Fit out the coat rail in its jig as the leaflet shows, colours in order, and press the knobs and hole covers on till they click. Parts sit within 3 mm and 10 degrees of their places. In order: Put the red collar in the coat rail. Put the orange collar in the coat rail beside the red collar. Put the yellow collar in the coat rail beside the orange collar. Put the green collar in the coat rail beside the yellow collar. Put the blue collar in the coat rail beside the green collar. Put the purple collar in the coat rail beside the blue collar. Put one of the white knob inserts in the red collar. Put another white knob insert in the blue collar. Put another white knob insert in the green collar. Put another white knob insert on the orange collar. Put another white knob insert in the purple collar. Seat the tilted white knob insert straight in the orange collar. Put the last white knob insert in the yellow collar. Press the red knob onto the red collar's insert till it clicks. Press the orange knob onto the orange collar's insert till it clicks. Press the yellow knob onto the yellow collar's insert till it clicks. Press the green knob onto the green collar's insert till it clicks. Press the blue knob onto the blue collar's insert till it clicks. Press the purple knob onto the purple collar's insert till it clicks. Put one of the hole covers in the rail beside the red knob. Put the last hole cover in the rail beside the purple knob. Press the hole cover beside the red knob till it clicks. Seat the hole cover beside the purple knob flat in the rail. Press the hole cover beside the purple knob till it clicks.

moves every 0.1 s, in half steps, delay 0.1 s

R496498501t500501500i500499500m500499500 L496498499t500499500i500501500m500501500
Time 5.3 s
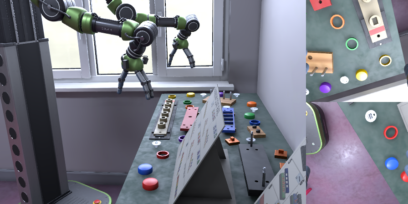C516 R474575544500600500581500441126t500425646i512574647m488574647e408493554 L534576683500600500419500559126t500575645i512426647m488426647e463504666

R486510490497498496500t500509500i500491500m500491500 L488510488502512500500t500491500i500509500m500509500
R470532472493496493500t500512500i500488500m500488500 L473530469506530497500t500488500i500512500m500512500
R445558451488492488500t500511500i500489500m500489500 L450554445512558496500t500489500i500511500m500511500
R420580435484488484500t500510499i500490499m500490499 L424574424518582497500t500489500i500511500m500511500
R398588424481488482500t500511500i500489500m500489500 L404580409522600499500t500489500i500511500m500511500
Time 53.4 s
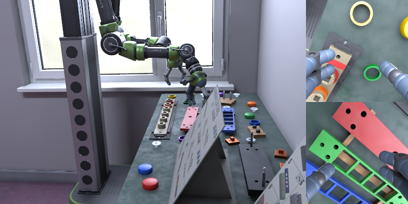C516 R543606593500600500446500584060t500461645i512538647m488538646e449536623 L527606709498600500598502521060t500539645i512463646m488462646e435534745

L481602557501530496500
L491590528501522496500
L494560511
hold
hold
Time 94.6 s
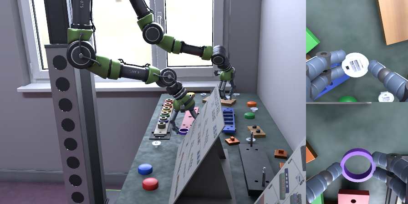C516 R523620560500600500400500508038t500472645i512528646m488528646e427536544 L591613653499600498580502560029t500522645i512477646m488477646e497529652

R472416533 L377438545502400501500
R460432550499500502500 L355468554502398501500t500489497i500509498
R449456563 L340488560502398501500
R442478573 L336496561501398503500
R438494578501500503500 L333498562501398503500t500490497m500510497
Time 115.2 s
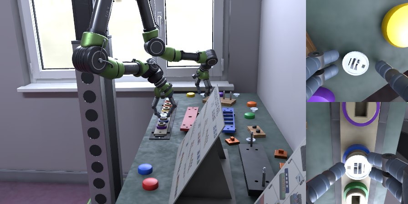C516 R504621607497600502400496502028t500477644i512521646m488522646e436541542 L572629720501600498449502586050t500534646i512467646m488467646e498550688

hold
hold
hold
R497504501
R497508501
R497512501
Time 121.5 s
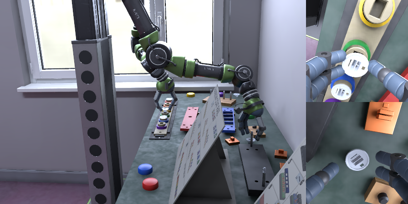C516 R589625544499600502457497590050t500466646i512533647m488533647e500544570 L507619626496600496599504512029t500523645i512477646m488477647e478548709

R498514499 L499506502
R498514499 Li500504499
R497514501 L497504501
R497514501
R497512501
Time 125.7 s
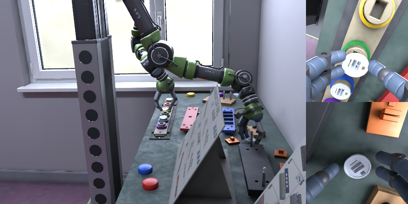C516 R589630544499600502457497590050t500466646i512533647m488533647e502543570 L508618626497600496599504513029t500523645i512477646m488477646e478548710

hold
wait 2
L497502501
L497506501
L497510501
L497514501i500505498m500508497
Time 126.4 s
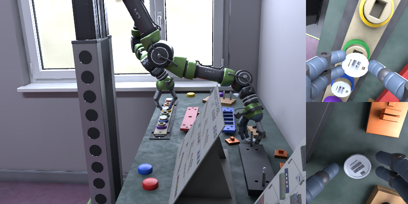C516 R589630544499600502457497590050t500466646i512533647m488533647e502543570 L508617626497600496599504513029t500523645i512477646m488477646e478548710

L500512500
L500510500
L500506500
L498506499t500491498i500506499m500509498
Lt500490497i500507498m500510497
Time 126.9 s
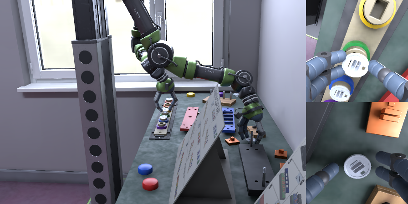C516 R589630544499600502457497590050t500466646i512533647m488533647e502543570 L508620626497600496599504513029t500523645i512478646m488477646e478548709

hold
hold
Lt500491497
hold
hold
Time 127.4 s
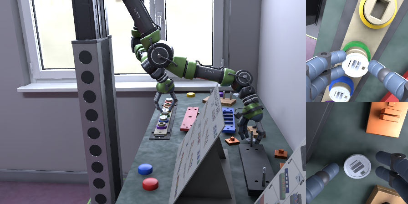C516 R589630544499600502457497590050t500466646i512533647m488533647e502543570 L508620626497600496599504513028t500523645i512478646m488477646e478548709

hold
L497504501
L497510501
L497514501
L500514500
L500512500
hold
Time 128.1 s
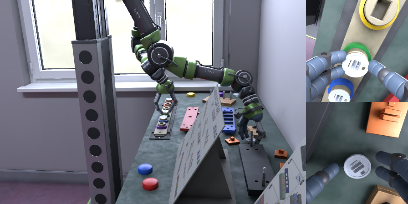C516 R589630544499600502457497590050t500466646i512533647m488533647e502543570 L507622626497600496599504513028t500523645i512478646m488477646e478548709

hold
hold
Rt500505500i500495500m500495500 Lt500492498i500505499m500508498
Rt500508500i500492500m500493500 Lt500497500i500502500m500503500
Rt500505499i500496499m500496499 Lt500501500i500499500m500499500
Rt500503500i500497500m500497500 Lt500502500i500498500m500498500
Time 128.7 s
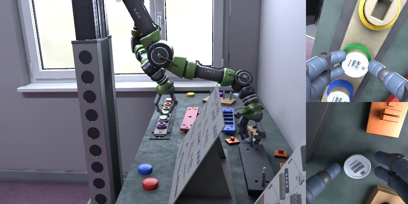C516 R589630544499600502457497590043t500470646i512530647m488530647e502543570 L508623626497600496599504513029t500523645i512477646m488477646e478548709

Rt500505500i500494500m500495500 Lt500503500i500497500m500497500
Ri500495500 Lt500504500i500496500m500496500
Ri500495500m500495500 Lt500509500i500491500m500491500
Rt500505499i500496499m500496499 Lm500493500
Rt500510497i500493498m500493498 Lm500496500
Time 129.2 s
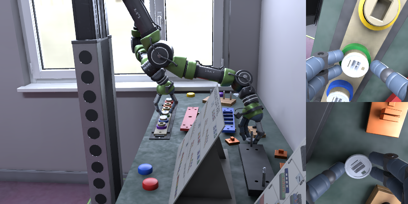C516 R589630544499600502457497590031t500476646i512524647m488524647e502543570 L508623626497600496599504513039t500528645i512472646m488471646e478548709

Rt500511496i500492497m500492497 Li500498500
Rt500509497i500494498m500493498 Lt500501500
Ri500493498
hold
Rm500492498
R498496499 L497496501
R498478499500498500500 L497480501
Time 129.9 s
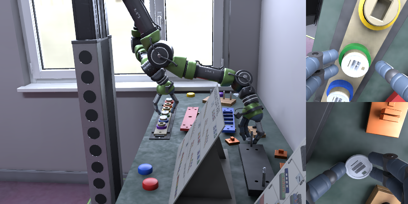C516 R589630544499600502457497590029t500477645i512523646m488523646e502543570 L508623626497600496599504513050t500534645i512467646m488467646e478548709

R497454501500496500500 L501458503
R497426503498494499500 L520422509502496501500
R493408508498490499500 L544396519503490499500
R487398519498488499500 L580398532503486499500
R479400531500486500500 L611420547503484499500
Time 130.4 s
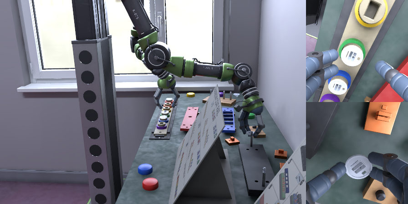C516 R589621544499600502454498589028t500477645i512523646m488523646e498545571 L510613627497600496599504515050t500534645i512467646m488467646e477548710

R469420551500484500500 L635450557503482499500
R455446567500484500500 L648472561503482497500
R441470580500484500500 L654488563503482497500
R428486580500486500500 L656496563504484495500
R416494571500486500500 L658498564504484495500
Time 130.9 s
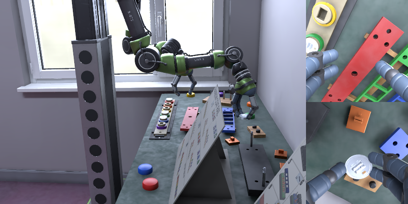C516 R583606554500600501445499584028t500477645i512523646m488523646e487549574 L535603637497600497596504526050t500534645i512467646m488467646e469549703

R407498560500486500500 L658498564504484495500
R398500543500486500500 L659500566504482495500
R393500526500486500500 L657500566503482497500
R391500511500486500500 L654502563503482497500
R394500501500486500500 L647506560503484497500
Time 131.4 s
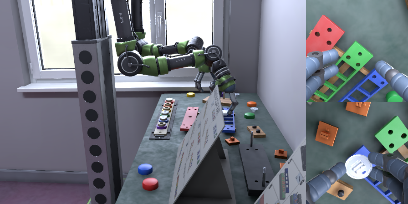C516 R565606565500600500438500578028t500477645i512523646m488523646e468552576 L566603649498600498593502537050t500534645i512467646m488467646e477551688

R411500496500488500500 L622512550503488497500
R430498494498490499500 L593518538503490497500
R457498497 L556516522
hold
hold
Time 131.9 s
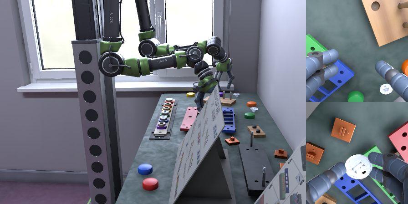C516 R549606565500600500432500573028t500477645i512523646m488523646e450551575 L589605658499600500589501545050t500534645i512467646m488467646e493551680

hold
hold
hold
B500501500
B500509500
B499523501
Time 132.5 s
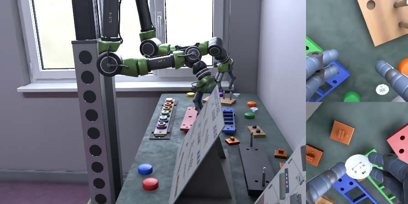C516 R548606565500600500431501573028t500477645i512523646m488523646e449551575 L590606659500600500589500545050t500534645i512467646m488467646e493551680

R499498504 B499538502
B499549503
L500500513 B499554503
B498552502
B498543502
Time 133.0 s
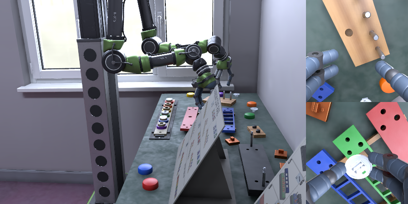C516 R551605586500600500431501572028t500477645i512523646m488523646e453551595 L593606680500600500589500546050t500534645i512467646m488467646e496551700

R496502492502500501500 B499529502
B500513501
hold
hold
hold
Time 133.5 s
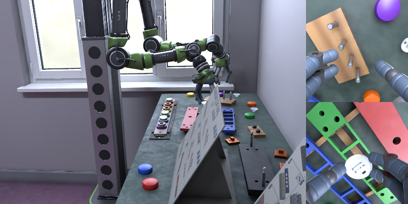C516 R553606599500600500431500572028t500477645i512523646m488523646e455551608 L595606694500600500589500546050t500534645i512467646m488467646e498551714

R498496506
hold
hold
hold
hold
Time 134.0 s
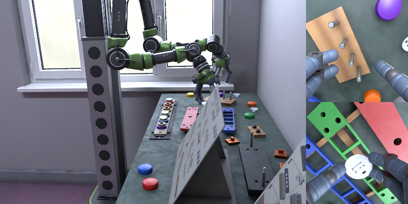C516 R553605599500600500431500572028t500477645i512523646m488523646e455551608 L595606693500600500589500546050t500534645i512467646m488467646e498551713

hold
hold
hold
hold
L520488515500496500500
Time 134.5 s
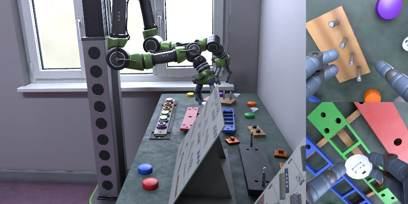C516 R553606599500600500431500572028t500477645i512523646m488523646e455551608 L595606693500600500589500546050t500534645i512467646m488467646e498551713

L543480529500492500500
L576480551499486502500
L598490567499482502500
L610514575499480502500
L607540572497480501500
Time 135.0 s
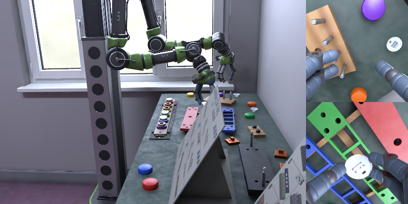C516 R553606599500600500431500572028t500477645i512523646m488523646e455551608 L604603699499600500586501551050t500534645i512467646m488467646e506549712

L586574559497480501500
L560596541498480499500
L532598525500484500500
L511582510501488498500
L501554503
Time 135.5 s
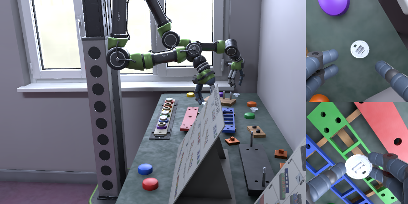C516 R553606599500600500431500572028t500477645i512523646m488523646e455551608 L621617710497600498578503562050t500534645i512467646m488467646e524544712

hold
hold
L497502501500500500500
hold
hold
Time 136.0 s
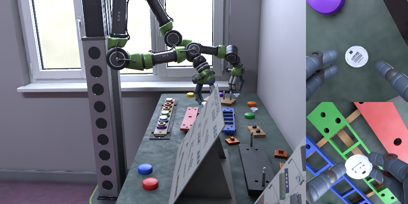C516 R553606599500600500431500572028t500477645i512523646m488523646e455551608 L621624710498600498576503565050t500534645i512467646m488467646e527542712

L497508501
L497518501
L497526501
L498528499
L500524500
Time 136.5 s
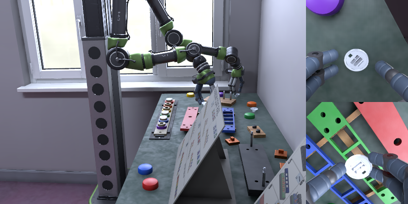C516 R553606599500600500431500572028t500477645i512523646m488523646e455551608 L621627711498600498576503565050t500534645i512467646m488467646e528542712

L500518500
hold
hold
hold
hold
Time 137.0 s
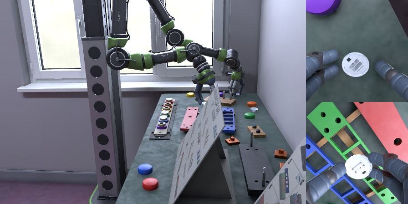C516 R553606599500600500431500572028t500477645i512523646m488523646e455551608 L621630711498600498576503565050t500534645i512467646m488467646e529541711

R486492497500510500500 Lt500496500i500503500m500504500
R472486495500522500500 Lt500489500i500511500m500511500
R453484490500538500500 Li500511500
R437484487502548501500 Lt500497499i500502500m500502499
R427488486502554501500 Lt500498500i500501500m500502500
R420492486502556501500 L498494499t500497499i500501500m500502500
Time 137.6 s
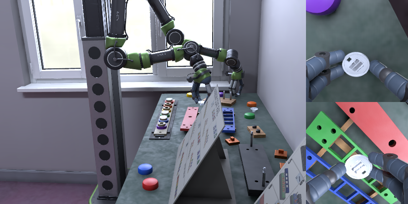C516 R548604598500600500443500582028t500477645i512523646m488523646e451550608 L621630711498600498576503565033t500525645i512475646m488476646e529541711

R420494486499556502500 L500468500t500491498i500507499m500507499
R418498485501556503500 L501434498499496497500t500487496i500510498m500510498
R421498484501556503500 L489396488491484495500t500487496i500510497m500510497
R419500483502558501500 L471376473479470493500i500511497m500510497
R419500483500558500500 L436384451463450490500i500512497
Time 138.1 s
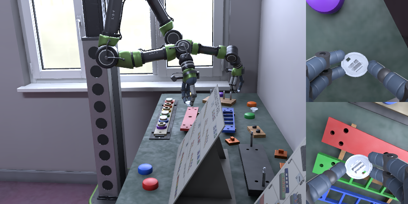C516 R532603595500600502478498597028t500477645i512523646m488523646e442548607 L622622710499600497575503566027t500521644i512476646m488479646e526543712

R419500483500558500500 L409404433449432489500m500507498
R420502486502556501500 L390436427441416488500t500491497i500509498
R420508486502556501500 L386460426436406489500t500492498i500505499m500506499
R420512486502556501500 L385476429435400493500t500493498i500504499
R423518485501556503500 L386480432434398495500t500494499i500504499m500505499
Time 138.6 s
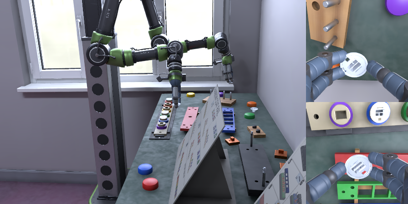C516 R517603592501600503517497599028t500477645i512523646m488523646e433545609 L606604698515594469540523589025t500521644i512479646m488479646e505550714

R427528486501558503500 L386480432432398500500t500495499i500504499
R434538488502556501500 L383480429430398506500t500496499i500504499m500504499
R446550490500556500500 L378478429430400514500t500496499i500503499m500503499
R460558493500552500500 L372480429429402522500t500497499i500503499m500502499
R476554496500540500500 L363482431432406534500
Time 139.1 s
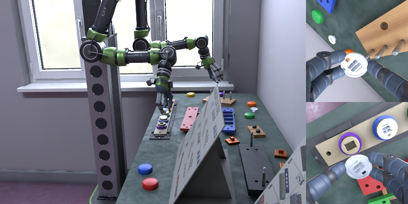C516 R503609589502600503552496585028t500477645i512523646m488523646e427542615 L585600683545575451480562576027t500521645i512477646m488479646e480551719

R488544498500528500500 L357488435433408543500
R496528501 L351496441441410556500t500495499i500505499m500505499
L347506448450410566500t500493498i500507498m500505499
L344520456466414575500t500492498
R500500500 L345536460481418582500t500493498
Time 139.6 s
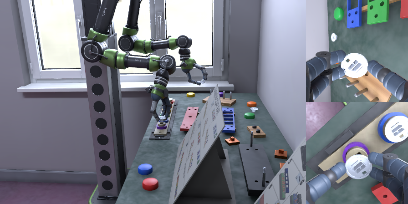C516 R500617588503600503568496573028t500477645i512523646m488523646e428542617 L558597671556569454429569517027t500522645i512477646m488479646e461547729

L348552463500424587500
L351562467519432589500t500494499i500506499
L354566470536440586500t500495499m500504499
L362564477545448579500i500505499
L391560484542462558500m500503499
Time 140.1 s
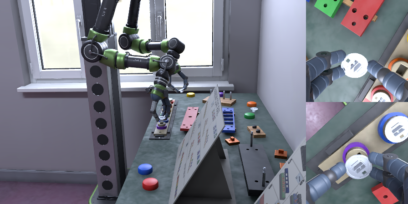C516 R500617588503600503568496573028t500477645i512523646m488523646e428542617 L528607664529593479407523472027t500522645i512477646m488479646e464547737

L426554494531476540500t500496499i500504499
L458540499
Lt500497499m500502500
L492510499503498505500i500503499
hold
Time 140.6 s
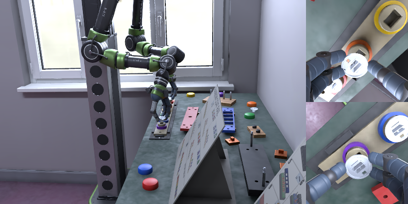C516 R500617588503600503568496573028t500477645i512523646m488523646e428542617 L513617663505600501409505458028t500522645i512477646m488478646e472549735

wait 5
L500500500
hold
hold
R498500499497508501500 L501500496504498501500
R498500499494516500500 L502500494506498502500
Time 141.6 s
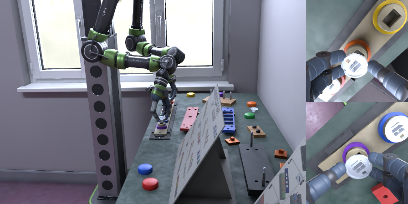C516 R500617588503600503568496573028t500477645i512523646m488523646e428542617 L513617662503600501409504458028t500522645i512477646m488478647e472549735

R498500499494516500500
hold
hold
R499500502 L498500499
hold
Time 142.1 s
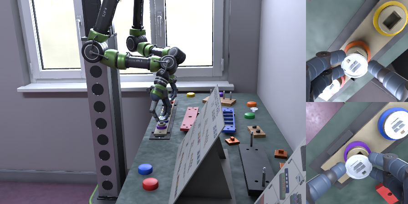C516 R500617588503600500573498568028t500477645i512523646m488523646e429543616 L513617662503600504410504457028t500522645i512477646m488478647e473549733

hold
hold
R500504500 L500504500
R498510499 L500508500
R498514499501498498500 L500512500t500496499i500504499m500504498
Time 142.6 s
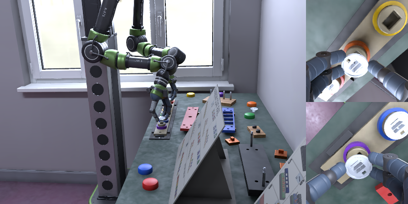C516 R500618588503600500573498568028t500477645i512523646m488523646e429543616 L513618662503600504410504457029t500523645i512477646m488477647e474549733

R497514501 L498512499t500495499m500505498
R499512502 L498510499m500506498
R500508500 L498508499t500494498i500504499
R500506500 L500506500t500493498m500507498
R500504500 L500506500t500494498i500503499m500506498
